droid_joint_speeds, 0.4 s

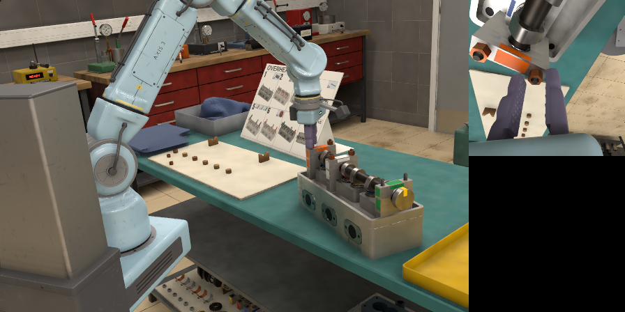R joints 37 31 -7 104 -9 53 -146, 433 -331 169, 0 0 -100, -100 6 0, 23. Torso joints 501. Base. Camera -688 -627 535, 87 39 -32, 38 -92 -9

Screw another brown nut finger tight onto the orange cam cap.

[0.13, 0.02, 0.18, -0.03, -0.14, 0.01, -0.54, 0.68, 0.000, 0.000, 0.000, 0.000]
